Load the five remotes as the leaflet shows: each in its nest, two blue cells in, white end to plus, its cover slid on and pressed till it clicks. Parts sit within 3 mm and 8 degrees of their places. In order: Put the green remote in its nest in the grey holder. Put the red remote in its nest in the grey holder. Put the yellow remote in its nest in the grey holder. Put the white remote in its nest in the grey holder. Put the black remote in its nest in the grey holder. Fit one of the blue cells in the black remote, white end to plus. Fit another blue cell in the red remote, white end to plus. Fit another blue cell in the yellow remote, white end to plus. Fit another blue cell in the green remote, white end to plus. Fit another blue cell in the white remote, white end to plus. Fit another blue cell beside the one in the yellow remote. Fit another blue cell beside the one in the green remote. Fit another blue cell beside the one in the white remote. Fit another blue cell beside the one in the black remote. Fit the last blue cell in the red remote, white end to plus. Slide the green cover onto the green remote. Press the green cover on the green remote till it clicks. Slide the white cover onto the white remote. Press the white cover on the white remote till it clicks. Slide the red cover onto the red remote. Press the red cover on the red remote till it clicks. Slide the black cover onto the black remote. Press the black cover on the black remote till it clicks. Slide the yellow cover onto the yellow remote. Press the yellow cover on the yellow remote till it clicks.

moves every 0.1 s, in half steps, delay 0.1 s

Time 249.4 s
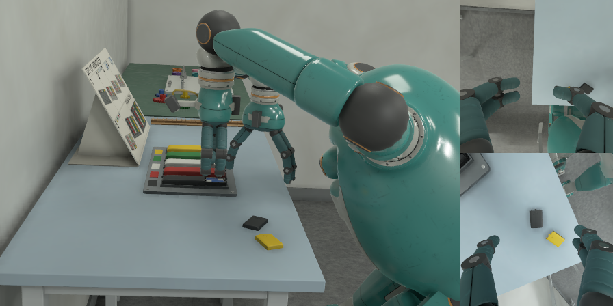C517 R520609556500600500590500457112t500435646i512564647m488564647e507561629 L495588497500600500495500600048t500533630i512469631m488468631e550550450

R502594501t500507500i500489500m500489500
R503576499t500506500i500489500m500489500
R501552498t500506500i500488500m500488500
R500534500t500507500i500489496m500489496
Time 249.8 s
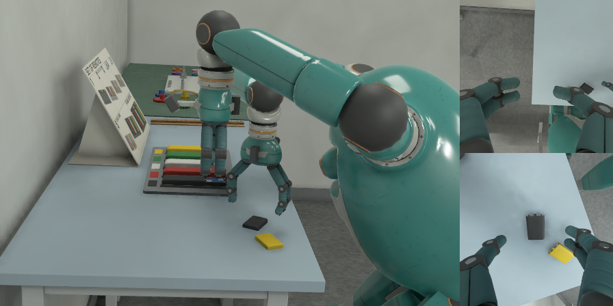C517 R520627556500600500591500458090t500443646i512551647m488551647e506570630 L495588497500600500495500600048t500533630i512469631m488468631e549550450

R500518500t500508500i500489491m500489491
Rt500508500i500487485m500487485
Rt500509496i500494492m500494492
Rt500509492i500496493m500496493
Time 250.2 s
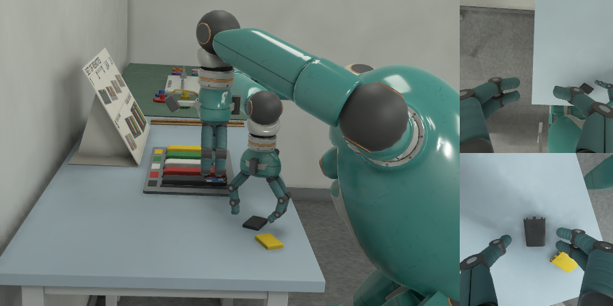C517 R520631556500600500591500458064t500453646i512534635m488534635e506572630 L495588497500600500495500600048t500533630i512469631m488468631e549550450

Rt500509489
Rt500507491i500498497m500498497
hold
Rt500502496
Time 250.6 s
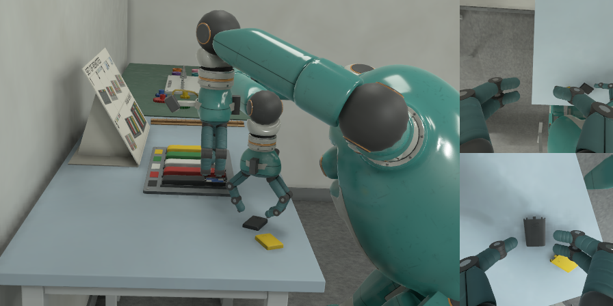C517 R520631556500600500591500458050t500464634i512531631m488531631e506572630 L495588497500600500495500600048t500533630i512469631m488468631e549550450

R499504502t500503496
R499518502t500501502i500498500m500498500
R501528503t500499502i500501500m500501500
R501528503t500501498i500501500m500501500
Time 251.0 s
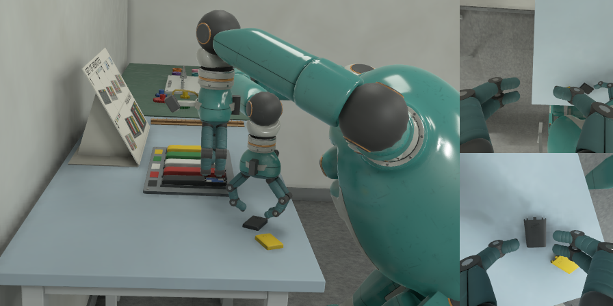C517 R520633556500600500591500458047t500466632i512530630m488530630e506574630 L495588497500600500495500600048t500533630i512469631m488468631e549550450

R501522503i500501500m500501500
R502512501
hold
R500500500
